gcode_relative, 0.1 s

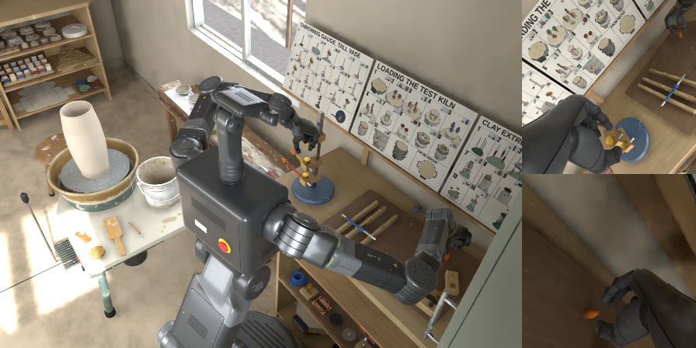R 567 -465 69, -4 -21 -98, 98 -18 0, 28, tips 15 25 125, 24 68 126, 6 68 125, -10 40 66, -21 39 59. L 386 60 319, 2 4 -100, -91 41 0, 15, tips 15 -26 124, 15 -69 125, 6 -43 74, -10 -40 66, -21 -39 59. Base. Camera -604 -685 1315, 53 51 -67, 69 -72 0

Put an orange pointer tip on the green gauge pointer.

T1 G91 G1 X0.1 Y0.9 Z-6.1 A0.8 B0.0 C0.0 S27.6
T2 G91 G1 X0.0 Y0.0 Z0.0 A0.0 B0.0 C0.0 S15.4
